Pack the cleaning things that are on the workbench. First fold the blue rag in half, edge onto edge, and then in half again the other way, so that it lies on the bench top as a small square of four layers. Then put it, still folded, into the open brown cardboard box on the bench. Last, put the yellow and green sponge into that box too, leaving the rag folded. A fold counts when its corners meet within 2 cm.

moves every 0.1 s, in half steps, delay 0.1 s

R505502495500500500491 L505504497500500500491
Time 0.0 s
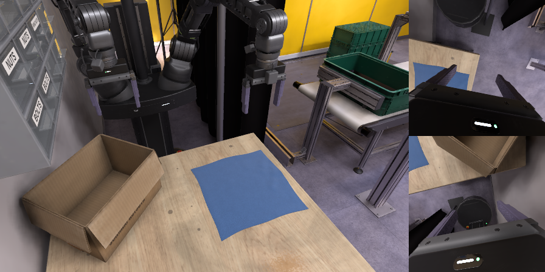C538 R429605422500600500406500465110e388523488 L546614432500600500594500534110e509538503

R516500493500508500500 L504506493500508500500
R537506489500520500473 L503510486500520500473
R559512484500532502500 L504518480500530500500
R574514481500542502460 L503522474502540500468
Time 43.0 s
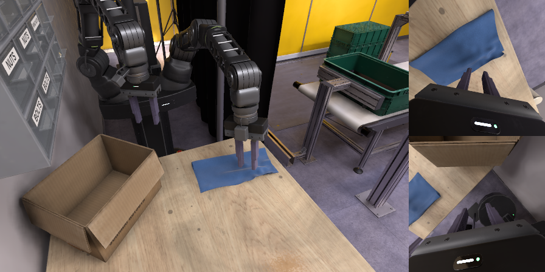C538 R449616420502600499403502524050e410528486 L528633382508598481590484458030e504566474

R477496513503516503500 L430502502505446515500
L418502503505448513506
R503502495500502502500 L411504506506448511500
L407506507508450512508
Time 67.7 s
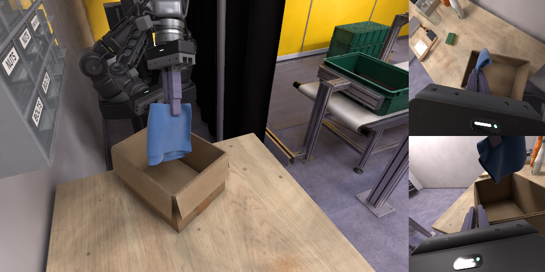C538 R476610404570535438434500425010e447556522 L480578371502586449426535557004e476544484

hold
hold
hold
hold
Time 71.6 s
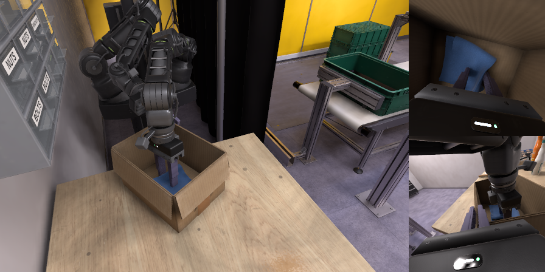C538 R476610404570535438434500425010e447556522 L469642377499599489425507566040e472571467

L501502496
hold
hold
hold
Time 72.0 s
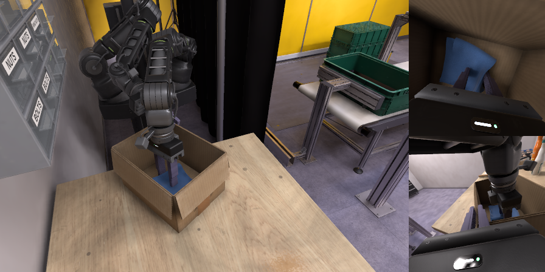C538 R476610404570535438434500425010e447556522 L469642377499599488425507566040e471571467

hold
L501504494
hold
hold
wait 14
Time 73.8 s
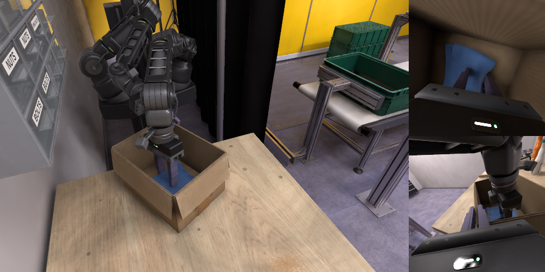C538 R476610404570535438434500425010e447556522 L469642377499599488425507566040e471571467

hold
hold
hold
hold
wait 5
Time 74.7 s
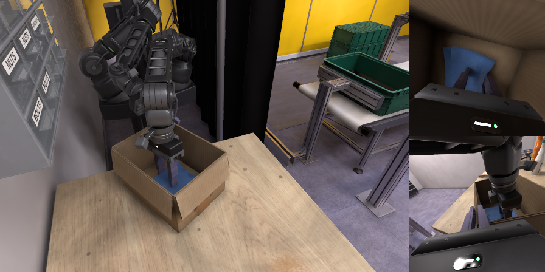C538 R476610404570535438434500425010e447556522 L469642377499599488425507566040e471571467

hold
hold
hold
hold
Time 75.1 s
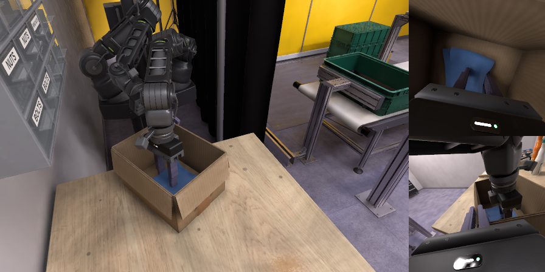C538 R476610404570535438434500425010e447556522 L469642377499599488425507566040e471571467

hold
hold
hold
hold
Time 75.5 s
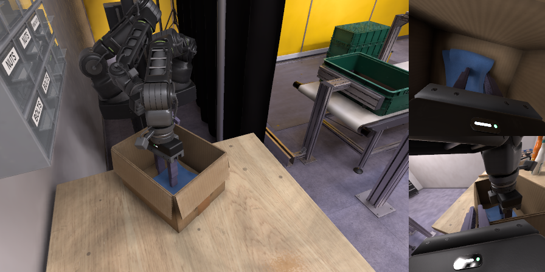C538 R476610404570535438434500425010e447556522 L469642377499599488425507566040e471571467

hold
hold
hold
hold
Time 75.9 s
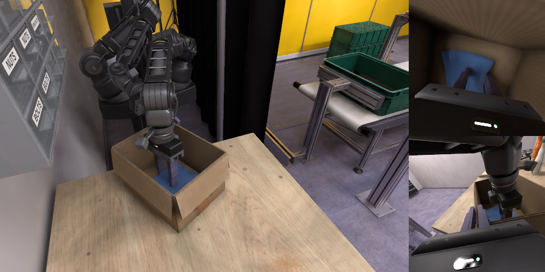C538 R476610404570535438434500425010e447556522 L469642377499599488425507566040e471571467

hold
hold
hold
hold
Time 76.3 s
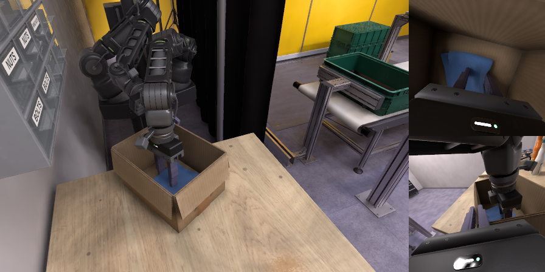C538 R476610404570535438434500425010e447556522 L469642377499599488425507566040e471571467

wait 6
L503504497502500500520
hold
L503502497500500500500
hold
L501502494
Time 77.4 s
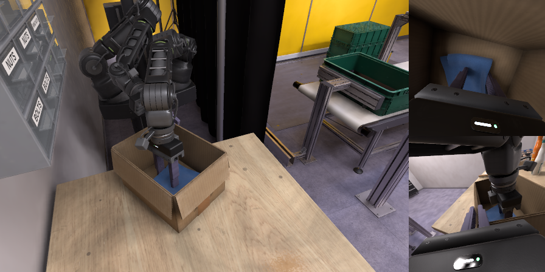C538 R476610404570535438434500425010e447556522 L469642377499599489425507566053e472572467

hold
hold
L501502496
L500498498
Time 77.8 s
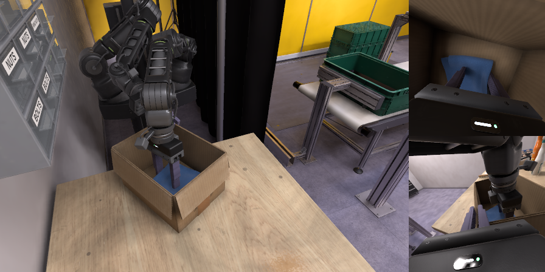C538 R476610404570535438434500425010e447556522 L469642377499599489425507566060e472572467

L500488498
L500474498498500500500
L500460498494498501500
L503448497492498500500
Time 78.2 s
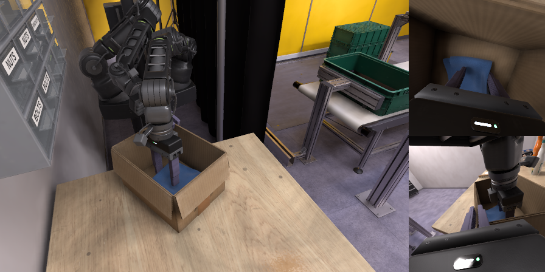C538 R476610404570535438434500425010e447556522 L468638377499599488425508566060e471569468

L503446497494500501500
L503456497496500501500
L503474497
hold
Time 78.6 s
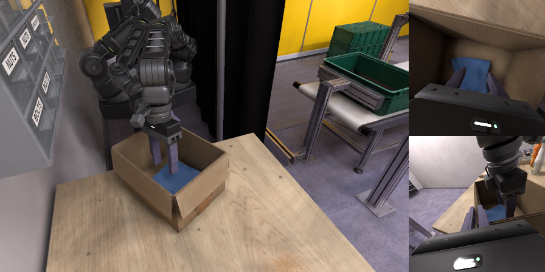C538 R476610404570535438434500425010e447556522 L468628377499599483425511565060e471562472

L501502494500500500500
hold
hold
L503488497498500502500
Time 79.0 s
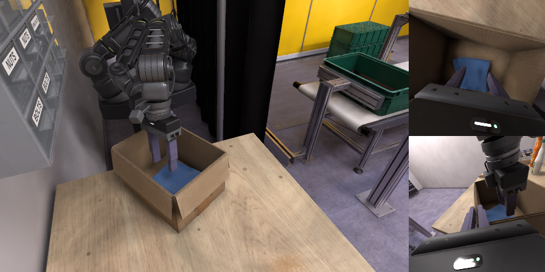C538 R476610404570535438434500425010e447556522 L468625377499598482425511565060e471561472

L503464497494500501500
L506436499490500500500
L510418500490500500500
L526416503490500500500
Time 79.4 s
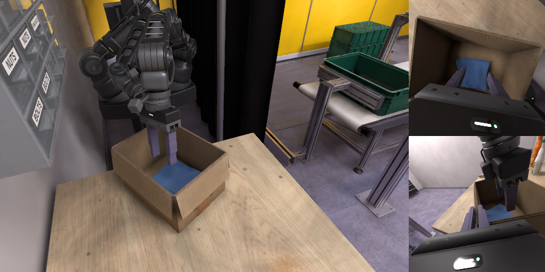C538 R476610404570535438434500425010e447556522 L468617377499597477425514564060e471556475

L543426509490498500500
L564446516494496499500
L585468524501496496500e503460535
R500504482498502500500 L599484527505496497500
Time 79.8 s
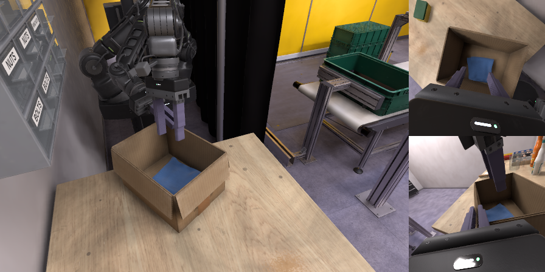C538 R476610404570535438434500425010e447556522 L477600380500595470424520562060e474547482

R493504458498504500500 L604492528505494497506
R487502434500508502500e506498454 L608498529505492497500
R483500415500512502500e506500442 L608502531505492497515
R483502404498514500500e504500433 L608506533505492497500
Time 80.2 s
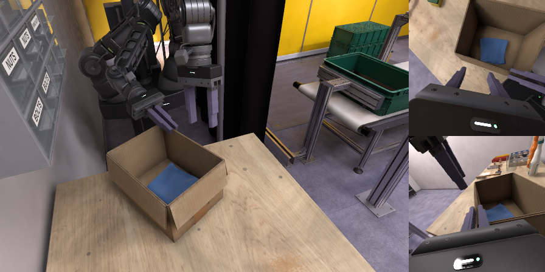C538 R475610398569534436432500427010e449557515 L496597387503596473422520560060e481542486

R482502402498514500500e500504431 L608508533505490497514
R482502400498514500500e498506432 L608508533505488497500
R485500399498512502500e494506431 L604508532502490498505
R489500397498512502500e492508433 L592508530502490498500
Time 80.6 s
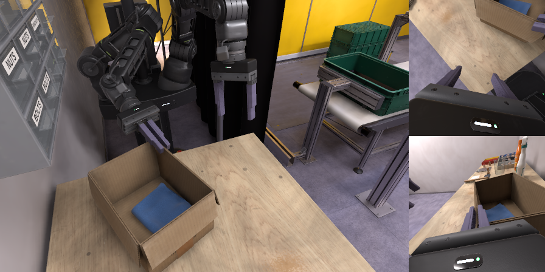C538 R470610374562535429424501434010e451559498 L523598397508597476418520554083e489541489

R493502396498512500500e488510432 L575508522502492498500
R495502397498514500500e485512434 L549506510502496498500
R497502397498514500500e483514437 L522504503
R501502398498512500500e479516436
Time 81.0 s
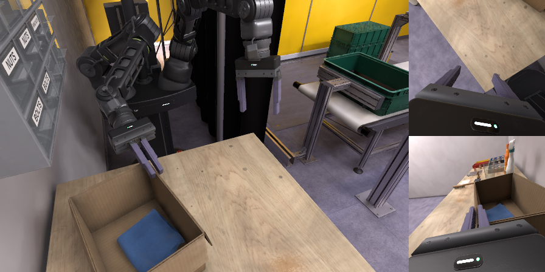C538 R469610352555535424419500442010e450563481 L538599404510597478415520550088e495541490

R505502399498512502500e476520438 L503500495
R512500402498514502500e475520444
R519500410498514500500e474520448
R522500425498512500500e479520457
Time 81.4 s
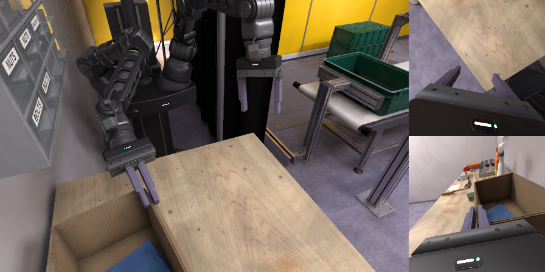C538 R470610330547534419413500450010e445570466 L538599404510597478415520549088e495542490

R527502440496510499500e482516468
R533500452494510499500e488516477
R535500458494508499500e490514481
R537502461495508497500e488514481
